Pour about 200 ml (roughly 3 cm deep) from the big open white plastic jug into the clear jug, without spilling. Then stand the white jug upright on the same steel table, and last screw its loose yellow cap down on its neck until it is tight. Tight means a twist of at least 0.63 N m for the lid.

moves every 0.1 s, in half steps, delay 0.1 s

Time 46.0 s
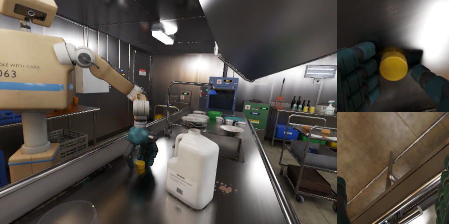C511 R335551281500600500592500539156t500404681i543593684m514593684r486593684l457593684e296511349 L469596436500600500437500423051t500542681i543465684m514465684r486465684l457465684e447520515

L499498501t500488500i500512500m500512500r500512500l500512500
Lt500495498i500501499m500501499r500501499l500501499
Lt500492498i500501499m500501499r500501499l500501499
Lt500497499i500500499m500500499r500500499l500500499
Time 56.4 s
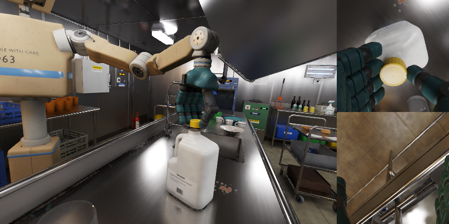C511 R336535281500600500592500539156t500404681i543593684m514593684r486593684l457593684e295496349 L526529390500600500546500411037t500535679i543473683m514473683r486473683l457473683e467480448

L492490500
L492490500
L492492500
L491496502
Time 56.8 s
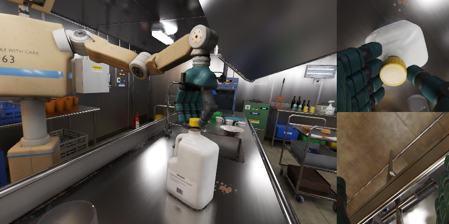C511 R335535281500600500592500539156t500404681i543593684m514593684r486593684l457593684e295496349 L525528390501600500546500411037t500535679i543473683m514473683r486473683l457473683e467480447

hold
hold
L494494503
hold
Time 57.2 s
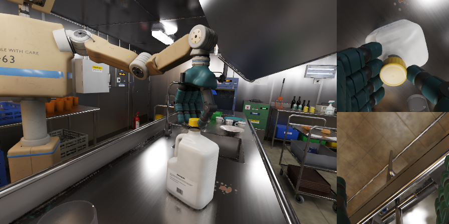C511 R336535281500600500592500539156t500404681i543593684m514593684r486593684l457593684e295496349 L525528390501600500546500411037t500535679i543473683m514473683r486473683l457473683e467480448

hold
L493498504
L493500504
L493500504
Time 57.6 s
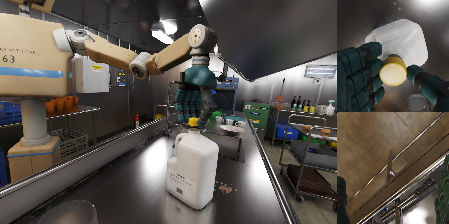C511 R336535281500600500592500539156t500404681i543593684m514593684r486593684l457593684e295496349 L525528390501600500546500411037t500535679i543473683m514473683r486473683l457473683e467481448

L494500503
L494504503
L494506503
L494504503
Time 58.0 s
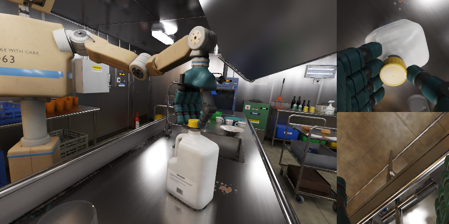C511 R336535281500600500592500539156t500404681i543593684m514593684r486593684l457593684e295496349 L525529390501600500546500411037t500535679i543473683m514473683r486473683l457473683e467481448

L496506504
hold
hold
hold
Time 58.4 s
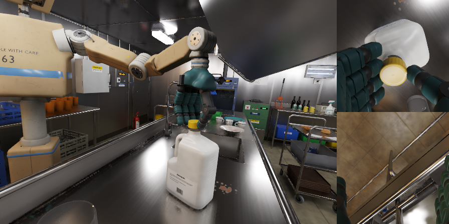C511 R335535281500600500592500539156t500404681i543593684m514593684r486593684l457593684e296496349 L525529390501600500546500411037t500535679i543473683m514473683r486473683l457473683e466481447

hold
L497506506
hold
L500506506
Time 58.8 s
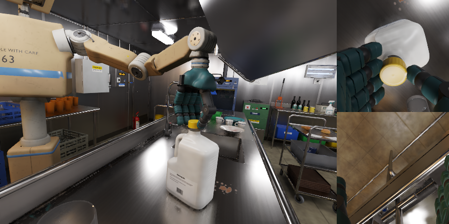C511 R335535281500600500592500539156t500404681i543593684m514593684r486593684l457593684e296496349 L525530390501600500546500411037t500535679i543473683m514473683r486473683l457473683e466481447

hold
L500504506
hold
L500504506
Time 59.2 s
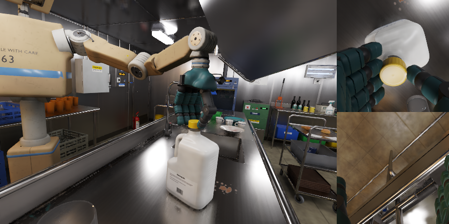C511 R335535281500600500592500539156t500404681i543593684m514593684r486593684l457593684e296496349 L525530390501600500546500411037t500535679i543473683m514473683r486473683l457473683e466481447

Lt500474492m500513496r500513496
hold
hold
L496500504
